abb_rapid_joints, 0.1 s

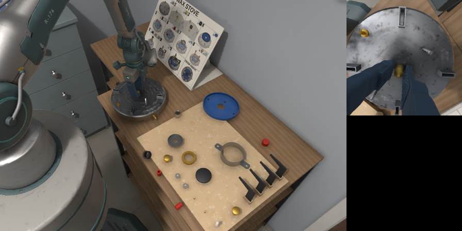R joints -24 64 101 -1 16 91, 508 215 65, 0 0 -100, 91 40 0, 22. Torso joints 395. Camera 70 -460 893, 43 45 -78, 72 -69 -1
MoveAbsJ [-24.3,63.6,100.7,-0.6,15.5,91.1], vmax, fine, tool0;
g_MoveTo 21.6;
Set_torso [394.6];

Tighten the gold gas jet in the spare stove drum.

MoveAbsJ [-24.5,63.7,100.7,-0.8,15.5,79.4], vmax, fine, tool0;
